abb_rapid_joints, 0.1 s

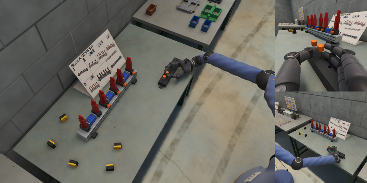R joints 51 55 -65 55 -32 66 128, 909 -488 75, 37 92 -11, 93 -38 0, 18, tips 0 -24 177, 15 18 178, -15 15 178. Torso joints 729. Base. Camera 299 433 1379, 41 -41 -82, -70 -71 0
MoveAbsJ [50.8,55.5,-64.8,55.3,-31.5,65.9,128.3], vmax, fine, tool0;
g_MoveTo 17.9;
Set_thumb [0.0,-23.8,177.0];
Set_index [15.2,17.9,178.3];
Set_middle [-15.2,15.4,178.1];
Set_torso [728.6];
Set_base [0.0,0.0,0.0];

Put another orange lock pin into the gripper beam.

MoveAbsJ [50.8,55.6,-64.6,55.6,-31.6,65.7,128.4], vmax, fine, tool0;
g_MoveTo 15.1;
Set_thumb [0.0,-23.4,176.8];
Set_index [15.2,17.4,177.9];
Set_middle [-15.2,10.4,178.1];
